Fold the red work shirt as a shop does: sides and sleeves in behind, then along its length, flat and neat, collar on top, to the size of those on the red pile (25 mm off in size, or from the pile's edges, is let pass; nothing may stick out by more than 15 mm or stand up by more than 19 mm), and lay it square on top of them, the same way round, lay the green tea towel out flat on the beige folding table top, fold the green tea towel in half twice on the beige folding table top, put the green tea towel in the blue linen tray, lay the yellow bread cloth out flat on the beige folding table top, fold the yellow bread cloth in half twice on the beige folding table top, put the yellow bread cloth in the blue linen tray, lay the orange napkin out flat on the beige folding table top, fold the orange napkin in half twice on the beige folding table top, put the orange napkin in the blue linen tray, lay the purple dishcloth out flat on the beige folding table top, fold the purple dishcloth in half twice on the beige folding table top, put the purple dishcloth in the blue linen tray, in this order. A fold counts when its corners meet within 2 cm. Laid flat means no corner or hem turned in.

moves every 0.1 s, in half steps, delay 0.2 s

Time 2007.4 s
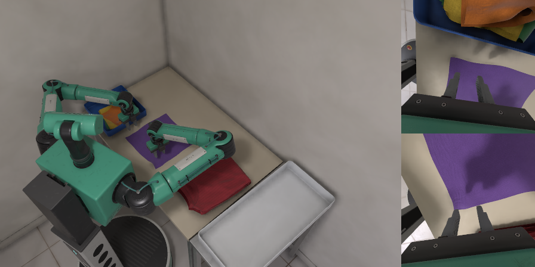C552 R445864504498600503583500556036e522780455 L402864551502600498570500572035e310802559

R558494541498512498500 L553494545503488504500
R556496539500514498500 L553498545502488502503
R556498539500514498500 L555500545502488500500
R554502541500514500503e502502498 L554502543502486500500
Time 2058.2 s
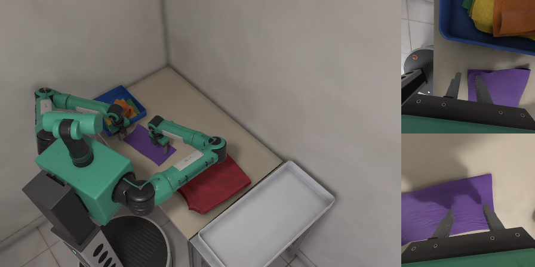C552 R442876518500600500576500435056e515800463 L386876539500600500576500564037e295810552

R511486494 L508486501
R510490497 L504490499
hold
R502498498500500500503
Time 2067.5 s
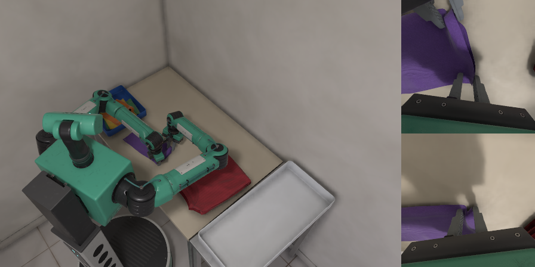C552 R455882523483596479586504449021e515808460 L438883500497600504549505413022e366816553

hold
L496512503500498500500
R498510498502498498500 L496512503498498498500
R496510499502498498496 L496510503498500498496
L494510503500500500500
R496512499500500500497 L495510505500500502494
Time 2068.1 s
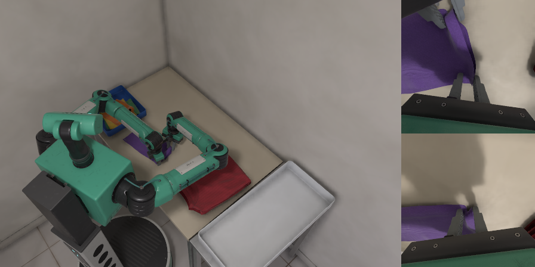C552 R454882523484597480586504450021e515808460 L438883500498600503550504413022e366816553

R494512499 L495510505500500502500
R494510499500500500495 L495510505500500502496
R494510501500500502500
R496510501500500502495 L495512505502500502496
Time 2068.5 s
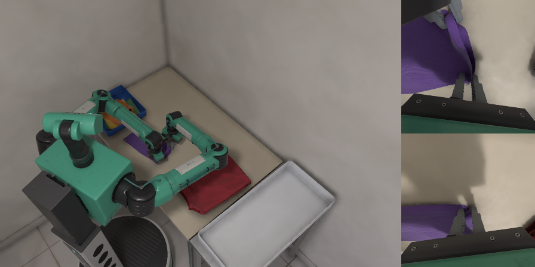C552 R453882523483597480586505450013e515808461 L438883501498600504549505413013e365816554

R496512499500500502500 L493510505
R494512499500500502500 L493510505504500501497
R494510501501500504495 L493512505505498503500
R494512501503500506494 L494512503505498503500
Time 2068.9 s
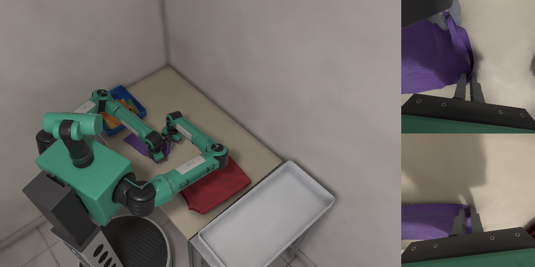C552 R453882524482596481586507450011e515808460 L437883502497600506549507413006e365815554

R496512499503500506495 L494510503505500503500
R498512498
hold
L496510501500500502500
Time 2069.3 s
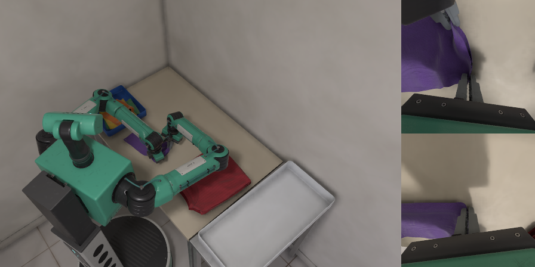C552 R453882524479596483586510450003e516809459 L437883502496600509550510414005e366815553

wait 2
R498510498
R498508498 L496508501
R500504500 L496504501
R500502500 L496502501
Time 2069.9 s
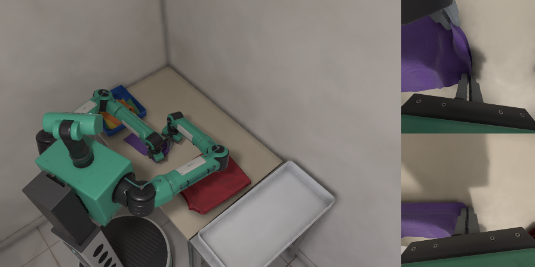C552 R453882524478596483586510450003e516809459 L437883502495599509549511414005e367815553

hold
R500500498 L498500498
hold
L498500498500500500495
hold
